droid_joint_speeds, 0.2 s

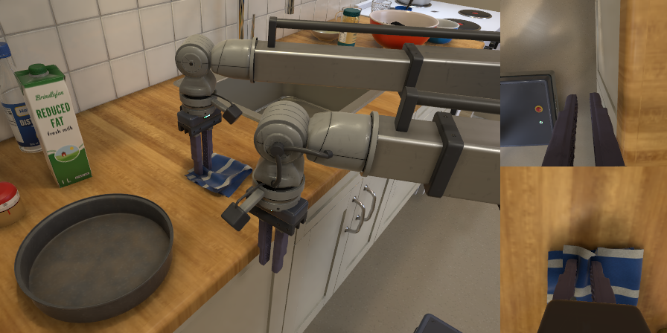R joints -34 229 230 0 -90 34, 765 307 926, 0 0 -100, 0 -100 0, 15. L joints 28 60 50 0 -90 -116, 501 409 926, 0 0 -100, 100 4 0, 14. Torso joints 675. Camera 282 734 1398, 51 -62 -59, -76 -65 3

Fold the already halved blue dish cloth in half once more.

[0.00, 0.000, 0.000, 0.00, 0.00, 0.00, 0.78, 0.00, 0.000, 0.000, 0.00, 0.00, 0.00, 0.83, 0.000]
